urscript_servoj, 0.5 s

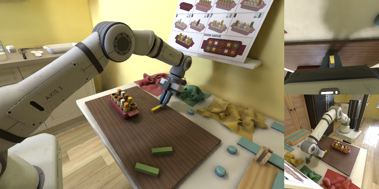R joints -10 56 59 0 96 0, 642 102 33, -51 -9 -86, 17 -98 0, 15. Torso joints 405. Camera 285 -316 404, 43 75 -51, 87 -49 1
servoj([-0.1727, 0.9806, 1.0257, 0.0006, 1.6734, -0.0039])
rq_move(221)
set_torso([0.405])

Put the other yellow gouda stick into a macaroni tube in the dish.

servoj([-0.1674, 0.8084, 1.1757, 0.0530, 1.5475, 0.1330])
rq_move(229)
